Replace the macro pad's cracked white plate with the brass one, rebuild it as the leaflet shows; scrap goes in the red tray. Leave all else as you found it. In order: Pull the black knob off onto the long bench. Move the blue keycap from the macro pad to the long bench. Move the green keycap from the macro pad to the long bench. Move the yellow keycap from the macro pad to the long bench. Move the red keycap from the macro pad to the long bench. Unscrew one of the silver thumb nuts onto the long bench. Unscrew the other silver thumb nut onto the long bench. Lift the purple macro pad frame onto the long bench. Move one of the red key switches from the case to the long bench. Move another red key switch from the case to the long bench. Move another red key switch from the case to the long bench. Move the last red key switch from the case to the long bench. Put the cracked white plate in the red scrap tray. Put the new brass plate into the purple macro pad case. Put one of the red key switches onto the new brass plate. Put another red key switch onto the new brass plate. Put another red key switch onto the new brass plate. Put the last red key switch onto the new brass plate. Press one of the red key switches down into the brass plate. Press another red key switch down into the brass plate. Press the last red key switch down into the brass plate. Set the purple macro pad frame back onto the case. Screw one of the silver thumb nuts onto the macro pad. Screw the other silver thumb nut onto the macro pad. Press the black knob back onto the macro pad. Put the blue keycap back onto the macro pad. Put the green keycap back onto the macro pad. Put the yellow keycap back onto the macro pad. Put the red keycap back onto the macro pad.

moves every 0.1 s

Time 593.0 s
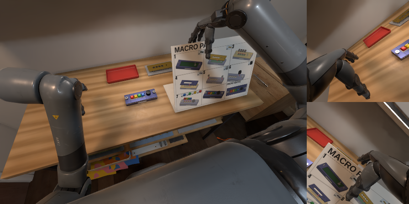C555 R548569372498600506461494592096t517487622i529606624m506607625r482607621e614566294 L432595324500600496531496405096t517513622i529394623m506393625r482393621e436618248 E481555

hold
R500497500 L500497500
R500491500e500491500 L500491500e500491500
R500483500e500482500 L500483500e500482499
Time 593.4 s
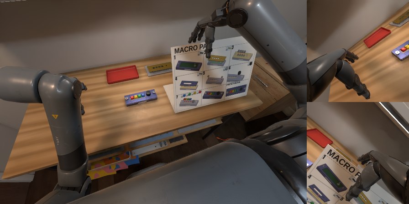C555 R548568372498600506461494592096t517487622i529606624m506607625r482607621e614567294 L432595323500600496531496405096t517513622i529394623m506393625r482393621e436619248 E481555

R500476499e500477500 L500476500e500477501
R500473499e500476502 L500473499e501477505
R500475500e500477501 L500475500e500478503
R500478501e500478500 L500478500e500479501
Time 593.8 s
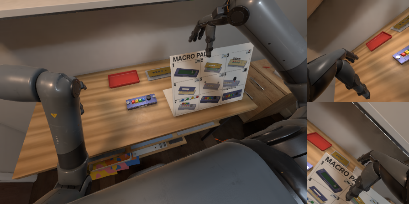C555 R548567372498600506461494592096t517487622i529606624m506607625r482607621e613566295 L432593324500600496531496405096t517513622i529394623m506393625r482393621e436618250 E481555

R500480500e500479500 L500480500e499479499
R500481500e500481499 L500482499e500480497
R500488500e500485498 L500488499e500484493
hold
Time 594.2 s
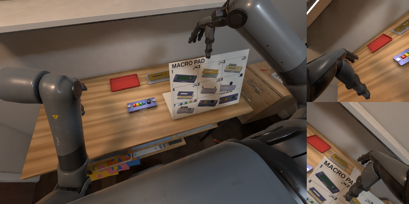C555 R548569372498600506461494592096t517487622i529606623m506607625r482607621e614567295 L432595323500600496531496405096t517513622i529394623m506393625r482393621e436619249 E481555

R500500499
hold
hold
hold
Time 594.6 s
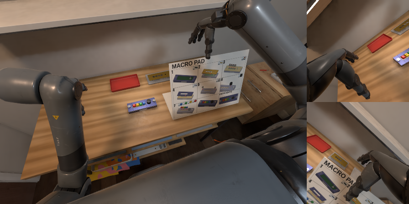C555 R548569372498600506461494592096t517487622i529606623m506607625r482607621e614567294 L432595323500600496531496405096t517513622i529394623m506393625r482393621e436618248 E481555

B500500498
B499500488
B499500473
L501499501 B498500456
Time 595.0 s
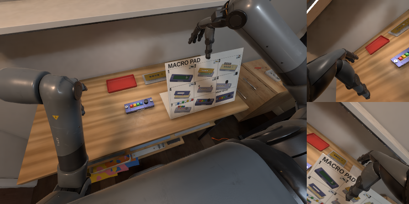C555 R548568372499600506461494592096t517487622i529606623m506607625r482607621e613567296 L432595323500600496531496405096t517513622i529394623m506393625r482393621e436618247 E481555

R503500500 L502499501 B498500443
B497500434
R502499499 B497500429
B496500428
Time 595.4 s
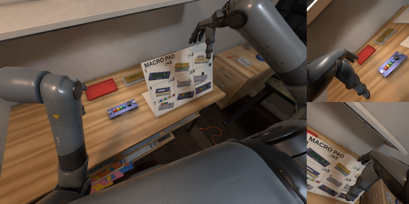C555 R549568372498600506461494592096t517487622i529606623m506607625r482607621e612567297 L432595324500600496531496405096t517513622i529394623m506393625r482393621e436618246 E481555

L500500500 B497500430
B497500436
R499500500 L500500500 B497500446
B498500458
